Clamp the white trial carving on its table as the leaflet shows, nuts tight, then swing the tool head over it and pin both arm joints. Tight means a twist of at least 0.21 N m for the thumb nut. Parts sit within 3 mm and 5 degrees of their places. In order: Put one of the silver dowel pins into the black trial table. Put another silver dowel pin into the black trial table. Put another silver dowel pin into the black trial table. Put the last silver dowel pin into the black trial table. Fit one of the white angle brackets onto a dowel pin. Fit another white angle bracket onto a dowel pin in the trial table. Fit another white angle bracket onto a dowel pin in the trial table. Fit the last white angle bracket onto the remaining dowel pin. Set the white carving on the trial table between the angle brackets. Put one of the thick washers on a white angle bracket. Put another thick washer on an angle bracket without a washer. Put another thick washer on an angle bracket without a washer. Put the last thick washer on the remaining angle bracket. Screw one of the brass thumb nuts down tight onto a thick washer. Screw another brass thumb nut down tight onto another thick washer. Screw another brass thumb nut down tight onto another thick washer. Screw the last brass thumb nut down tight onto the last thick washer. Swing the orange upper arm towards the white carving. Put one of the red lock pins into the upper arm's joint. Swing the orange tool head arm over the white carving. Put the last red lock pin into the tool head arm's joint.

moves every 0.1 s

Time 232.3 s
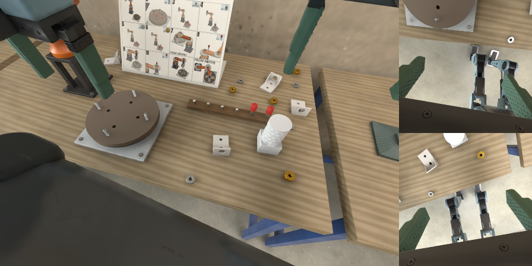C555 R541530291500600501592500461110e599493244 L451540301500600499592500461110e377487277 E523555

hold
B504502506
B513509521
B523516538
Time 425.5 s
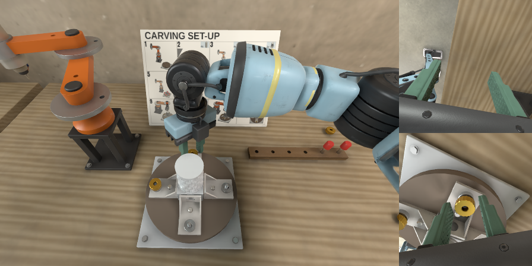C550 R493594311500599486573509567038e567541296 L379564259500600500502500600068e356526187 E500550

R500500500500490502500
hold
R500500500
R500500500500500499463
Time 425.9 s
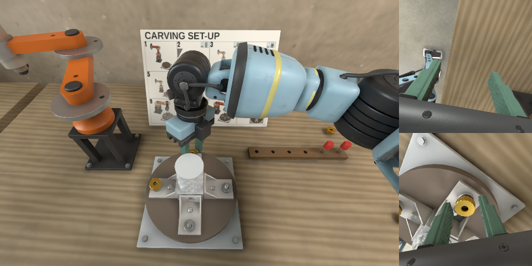C550 R493594311499599486567511574038e568541296 L379564259500600500502500600068e356526187 E500550

hold
R500500500500500500500
hold
R501500500500504500500
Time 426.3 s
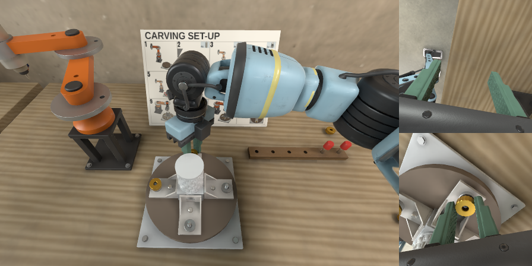C550 R493594311500599486567510574026e567541296 L379564259500600500502500600068e356526187 E500550

R500500500500522497500
R500500500500541494500
R500501500500549493500
R500501500500550493500
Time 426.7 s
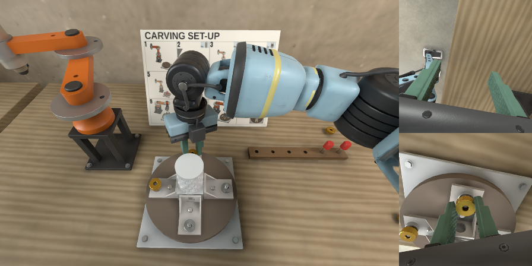C550 R493594311500599487595504531026e567540296 L379564259500600500502500600068e356526187 E500550

R501501500500551493500e501494500
R501500500499551492500
R501500500499551492500
R500500500500551492500
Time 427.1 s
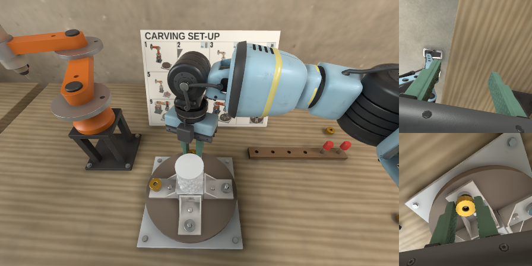C550 R493594311499599486589495456026e568539296 L379564259500600500502500600068e356526187 E500550

R500500500500551491500
R500500500499551491500
R500500500499551492500
R500500500499551492500e499493500
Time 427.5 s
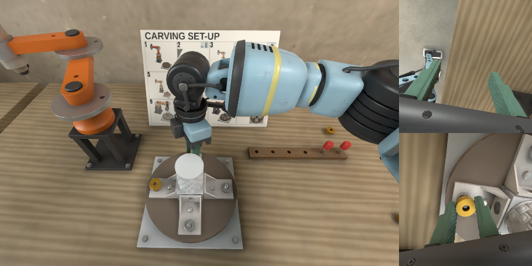C550 R493594311500599487531487406027e567537296 L379564259500600500502500600068e356526187 E500550

R500500501499551492500
R500500501500551492500
R500500501500551493500
R500501501500551493500
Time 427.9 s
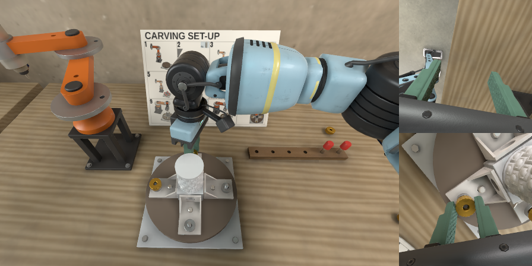C550 R493594311500599486455488412027e567535296 L379564259500600500502500600068e356526187 E500550

R500501501500551493500
R500501501500551492500e498493500
R500500501500551492500
R500500501500551493500
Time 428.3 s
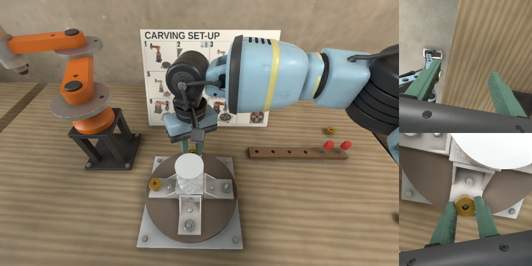C550 R493594311500599486405496469026e567532296 L379564259500600500502500600068e356526187 E500550

R500500501500551493500
R500500501500551492500
R500500500500551492500e498489499
R500500500500551492500
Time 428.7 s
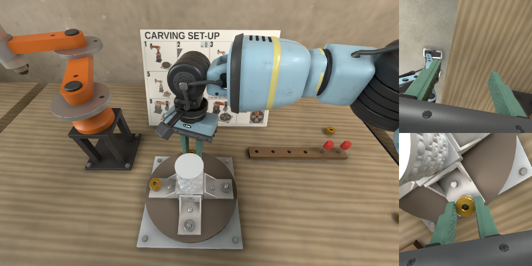C550 R493594311499599486411505545026e567530296 L379564260500600500502500600068e356526187 E500550

R500500500499551491500
R500500500499551491500
R500500500499550492500
R500500501499547493500
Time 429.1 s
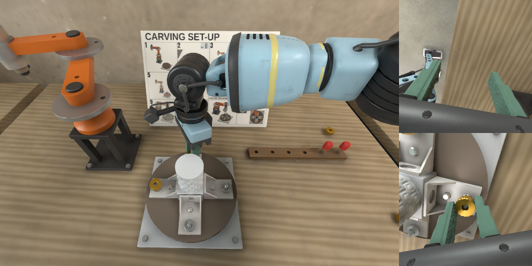C550 R493595311499599487468512594027e566526296 L379565260500600500502500600068e356526188 E500550

R500500501499530495500
hold
hold
R500500501500500500500
hold
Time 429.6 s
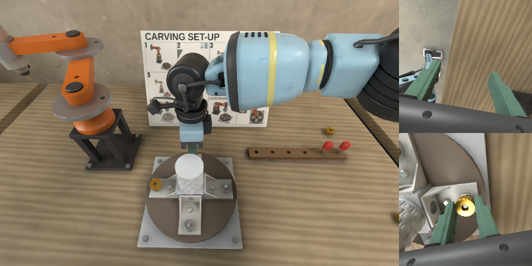C550 R493595311500599486495514599027e565525296 L379565260500600500502500600068e356526187 E500550

hold
R500500501500500500511
hold
hold
hold
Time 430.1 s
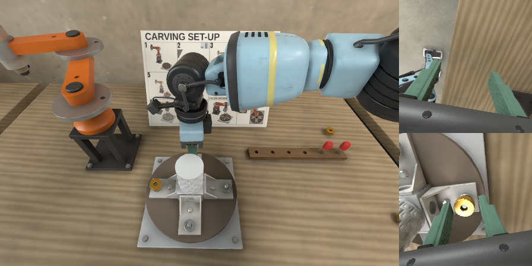C550 R493595311500599487495513599038e565525295 L379565260500600500502500600068e356526187 E500550

R500500499500496501500
R500500499500478503500
R500500500500459506500
R500500500500450507500
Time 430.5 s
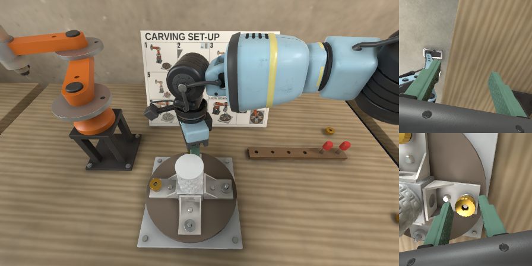C550 R493595311500599486463513592038e566527296 L379565260500600500502500600068e356526187 E500550

R500500500500449507500
R500500500500449507500
R500500501500449507500e502505500
R500500500500449508500
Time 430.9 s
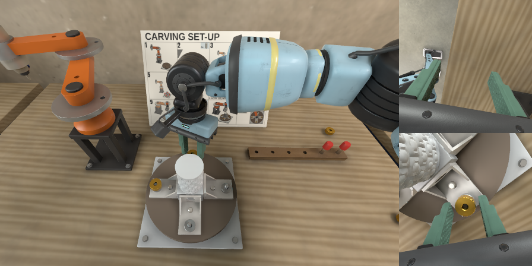C550 R493595311500599486408506539038e566530296 L379565259500600500502500600068e356526187 E500550

R500500500500450508500
R500500500500450507500
R500500500500449507500
R500501500500449508500
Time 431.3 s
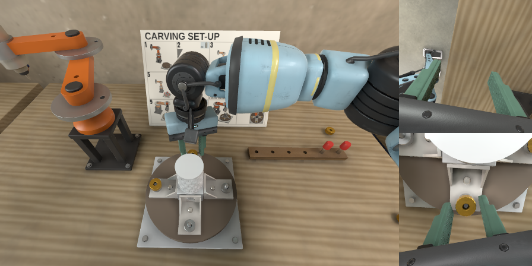C550 R493594311500599486407495464038e567533296 L379565259500600500502500600068e356526187 E500550

R500500500500449508500
R500500500500449507500e500502500
R500500500500449508500
R500500500500449508500
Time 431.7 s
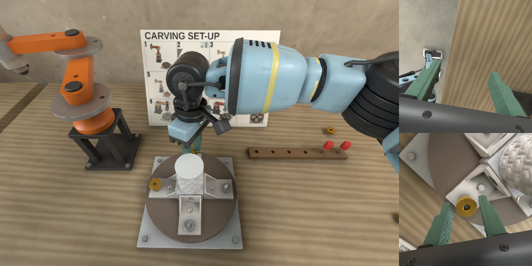C550 R493594311500599486460487409038e567535296 L379564259500600500502500600068e356526187 E500550

R500500500501449508500
R500500500501449507500
R500500500500449507500
R500500500500449507500
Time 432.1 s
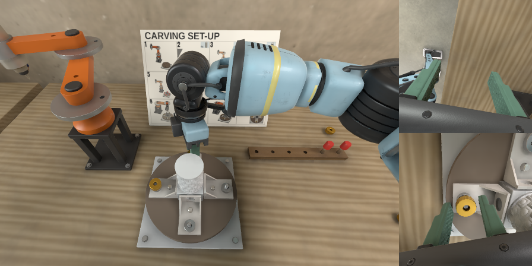C550 R493594311500599487537487408038e567538296 L379564259500600500502500600068e356526187 E500550

R500501500500449507500
R500500500500450507500e500501500
R500500500500450508500
R500500500500449508500
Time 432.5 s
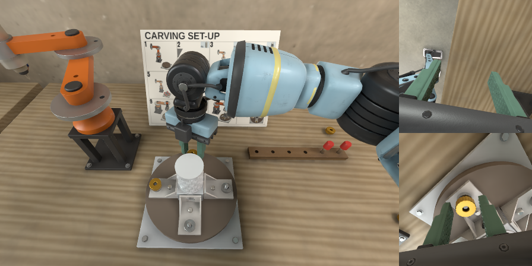C550 R493594311500599487592495460038e568539296 L379564259500600500502500600068e356526187 E500550

R500500500500449507500
R500500500500449507500
R500500500500449507500
R500500500500449507500
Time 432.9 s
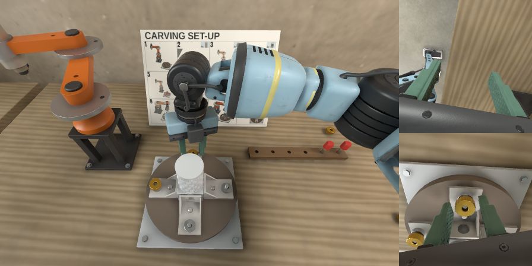C550 R493594311500599487593505536038e567541296 L379564259500600500502500600068e356526187 E500550

R500500500500452507500
R500500500500471504500e500498500
R500500500500490501500
hold
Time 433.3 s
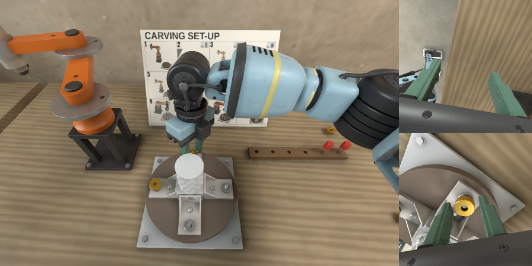C550 R493594311500599486567510574038e567541296 L379564259500600500502500600068e356526187 E500550

hold
R500500500500501500463
hold
hold
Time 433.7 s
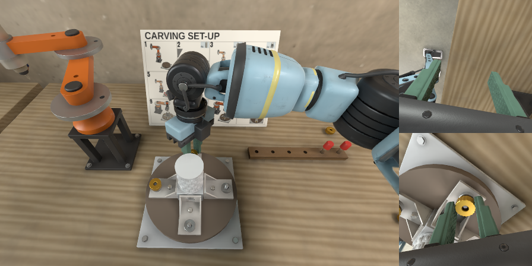C550 R493594311500599486567510574027e567541296 L379564259500600500502500600068e356526187 E500550

hold
R500500500500503500500
R500500500500521497500
R500500501500541494500
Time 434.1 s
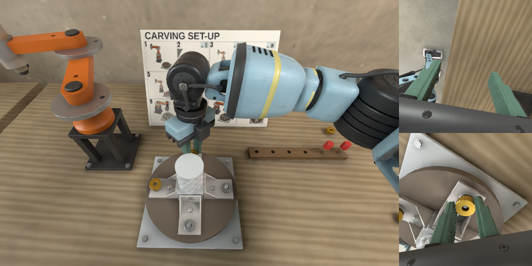C550 R493594311500599487577509564026e567541296 L379564259500600500502500600068e356526187 E500550

R500500501500550493500
R500500501500551493500
R500500500500551493500
R500500500500551492500
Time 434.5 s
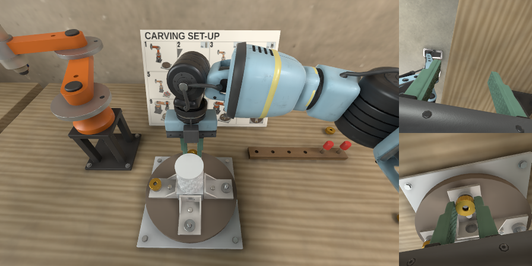C550 R493594311499599486600500493026e567540296 L379564259500600500502500600068e356526187 E500550

R501500500500551492500e500493500
R500500500500551492500
R500500500499551492500
R500500500499551492500
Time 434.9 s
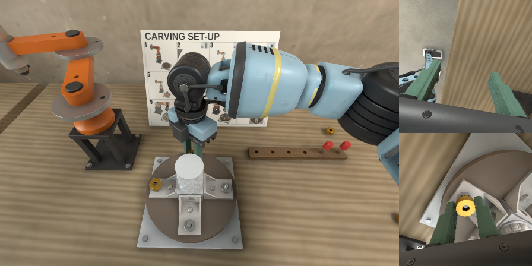C550 R493594311499599487565491425026e568538296 L379565260500600500502500600068e356526187 E500550

R500500500499551492500
R500500500499551492500
R500500500499551492500e499493500
R500500501499551492500
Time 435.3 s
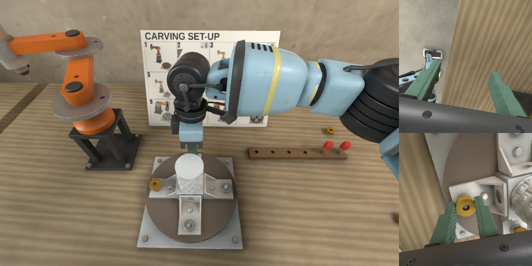C550 R493594311500599487493487401027e567536296 L379565259500600500502500600068e356526187 E500550

R500500501499551492500
R500500501500551492500
R500500501500551492500
R500500501500551493500
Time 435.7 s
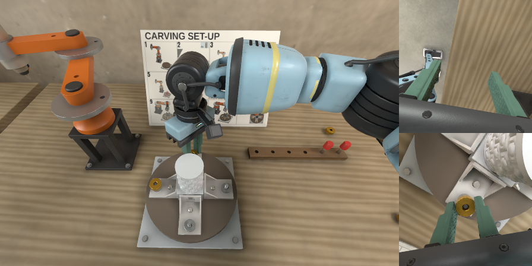C550 R493594311500599486424491436026e567534296 L379564259500600500502500600068e356526187 E500550

R500500501500551493500e499493500
R500500501500551492500
R500500501500551492500
R500500501501551492500
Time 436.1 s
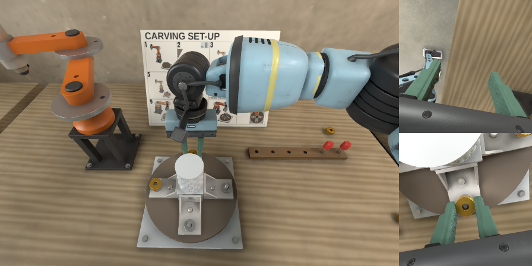C550 R493594311499599485400501508026e567532296 L379564259500600500502500600068e356526187 E500550

R500500501501551492500
R500500500500551492500e498488499
R500500500499551492500
R500499500499551491500
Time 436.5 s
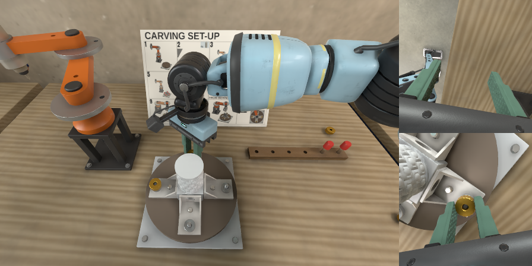C550 R493594311499599487435509575026e567527296 L379564259500600500502500600068e356526187 E500550

R500499500499551491500
R500499501499548493500
R500500501500530496500
hold
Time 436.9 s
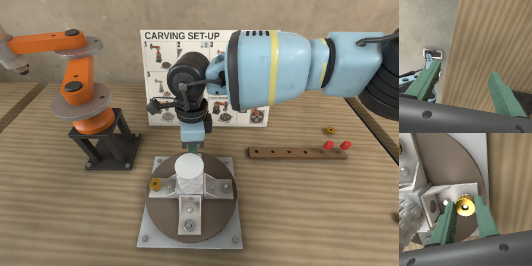C550 R493594311499599487494513599026e566525295 L379564259500600500502500600068e356526187 E500550

hold
hold
R500500501499500500511
hold
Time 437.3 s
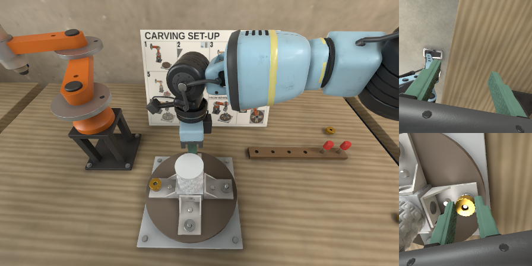C550 R493594311500599486496514599034e566524295 L379564259500600500502500600068e356526187 E500550

hold
R500500499
R500500499500488501500
R500500500500468504500
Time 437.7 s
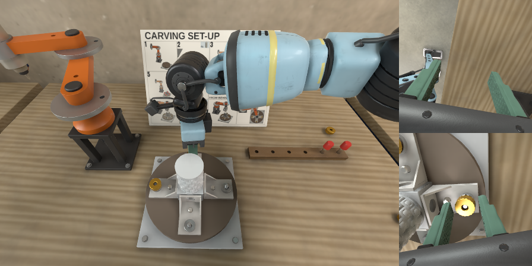C550 R493594311500599486481514597037e565525295 L379564259500600500502500600068e356526187 E500550

R500500500500454507500
R500500500500449508500
R501500500500449508500
R500500500500449508500
